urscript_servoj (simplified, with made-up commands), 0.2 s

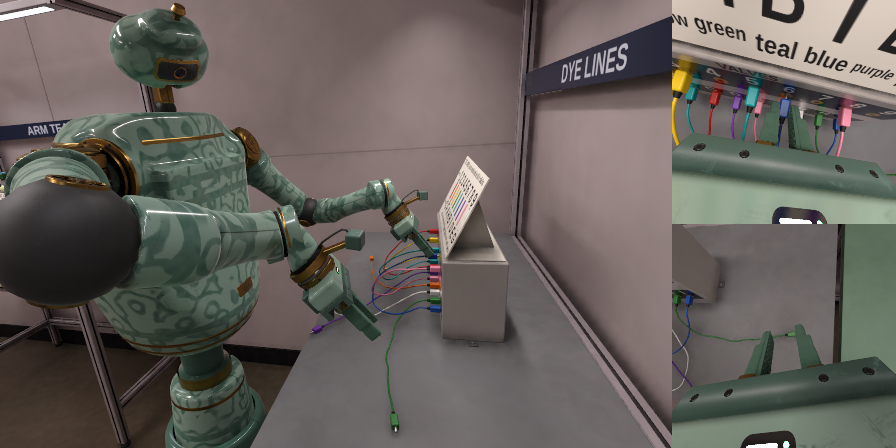R joints 93 45 -111 131 59 -78 108, 442 -137 207, 59 17 -79, 26 -97 -1, 30. L joints 25 39 -21 107 56 -92 55, 537 317 159, 61 1 -80, 1 -100 -1, 13. Torso joints 437. Base. Camera 531 -637 528, -25 93 -28, 97 23 -8
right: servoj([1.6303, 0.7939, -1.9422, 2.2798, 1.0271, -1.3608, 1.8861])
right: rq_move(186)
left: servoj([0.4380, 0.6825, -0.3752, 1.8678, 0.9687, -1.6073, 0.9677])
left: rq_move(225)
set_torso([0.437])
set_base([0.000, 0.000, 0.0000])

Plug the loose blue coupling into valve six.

right: servoj([1.6298, 0.7928, -1.9420, 2.2737, 1.0279, -1.3555, 1.8809])
left: servoj([0.4561, 0.6704, -0.3815, 1.8362, 0.9593, -1.5867, 0.9466])
left: rq_move(255)
set_base([0.000, 0.000, -0.0005])
